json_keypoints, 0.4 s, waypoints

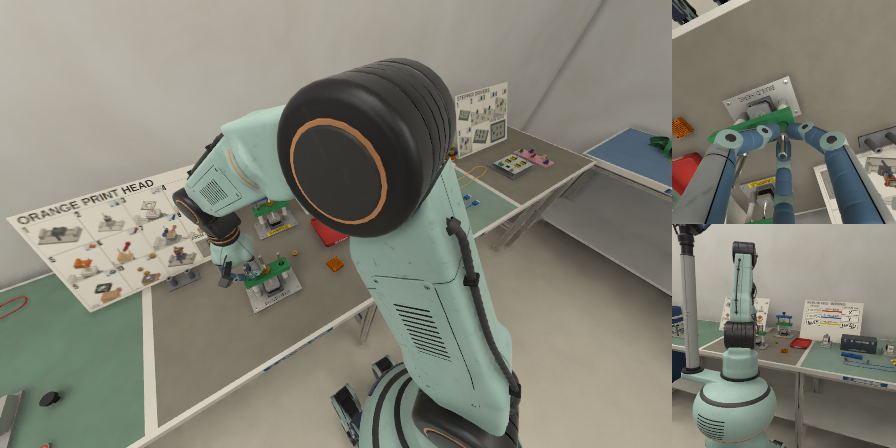R 414 217 132, -1 1 -100, 77 64 0, 10, tips 0 -14 146, 10 6 147, -11 6 146. Base. Head -31 48. Camera 41 169 652, 57 -34 -74, -52 -86 0
{"arm": {"points": [415.8, 215.5, 252.2, 402.6, 207.5, 132.3, 425.4, 226.4, 132.2], "thumb": [0.0, -13.8, 146.2], "index": [10.0, 5.8, 146.6], "middle": [-11.5, 6.1, 146.2]}, "base": [0.0, 0.0, 0.000], "head": [-0.541, 0.838]}

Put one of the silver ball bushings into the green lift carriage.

{"arm": {"points": [415.8, 215.5, 248.7, 406.3, 210.6, 128.8, 421.7, 223.3, 128.7], "thumb": [0.0, -4.6, 141.9], "index": [-0.6, -0.2, 141.0], "middle": [-0.5, 1.1, 140.2]}, "base": [0.0, 0.2, 0.000]}
